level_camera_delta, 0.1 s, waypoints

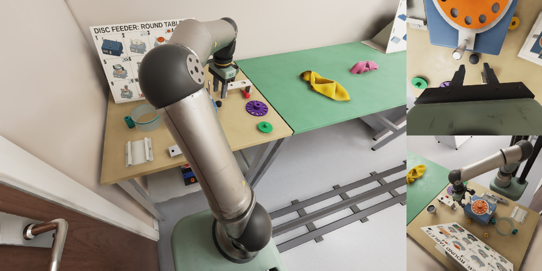R 69 413 558, 0 100 0, -52 0 85, 43. Base. Camera 486, 0 79 62, 100 0 0

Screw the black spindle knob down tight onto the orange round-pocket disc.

R499538499
